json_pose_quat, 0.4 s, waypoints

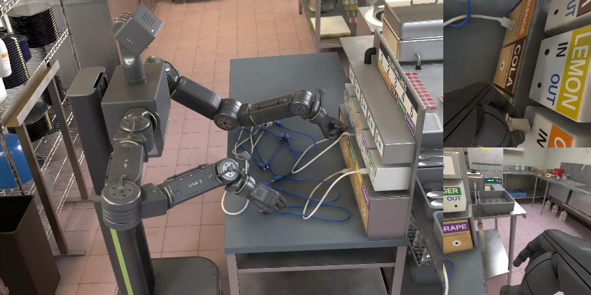R 467 -335 212, 37 44 -82, 77 -64 0, 18, tips 12 18 105, 13 60 105, 6 37 62, -8 34 55, -18 33 50. L 741 41 197, 90 -40 -18, 0 -41 91, 1, tips 6 -31 102, 13 -53 105, 6 -37 53, -9 -36 48, -19 -35 43. Base. Camera 411 -1484 1178, -6 83 -55, 100 2 -9
{"right": {"position": [0.467, -0.335, 0.212], "rotation": [0.128, -0.864, -0.404, -0.273], "gripper": 0.018, "thumb": [0.012, 0.018, 0.105], "index": [0.013, 0.060, 0.105], "middle": [0.006, 0.037, 0.062], "ring": [-0.008, 0.034, 0.055], "little": [-0.018, 0.033, 0.050]}, "left": {"position": [0.741, 0.041, 0.197], "rotation": [0.460, 0.711, 0.288, 0.447], "gripper": 0.001, "thumb": [0.006, -0.031, 0.102], "index": [0.013, -0.053, 0.105], "middle": [0.006, -0.037, 0.053], "ring": [-0.009, -0.036, 0.048], "little": [-0.019, -0.035, 0.043]}, "base": [0.000, 0.000, 0.000]}

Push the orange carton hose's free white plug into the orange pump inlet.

{"right": {"position": [0.469, -0.335, 0.211], "rotation": [0.129, -0.864, -0.404, -0.272], "gripper": 0.017, "thumb": [0.013, 0.018, 0.105]}, "left": {"position": [0.751, 0.040, 0.200], "rotation": [0.462, 0.708, 0.286, 0.450], "gripper": 0.000, "thumb": [0.018, -0.066, 0.081], "index": [0.022, -0.012, 0.078], "ring": [-0.009, -0.036, 0.047], "little": [-0.018, -0.035, 0.043]}}
